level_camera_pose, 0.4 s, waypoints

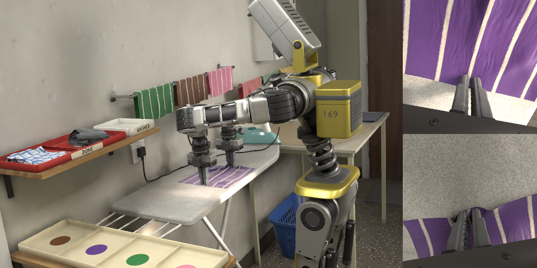R 70 620 1924, 0 100 0, 84 0 -54, 9. L -51 620 1737, 1 100 0, 84 0 -54, 6. Base. Camera 1513, -2 24 97, 99 10 0
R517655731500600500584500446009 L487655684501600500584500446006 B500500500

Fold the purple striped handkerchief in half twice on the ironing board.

R518656731500600500584500446003 L487656684500600500584500446000
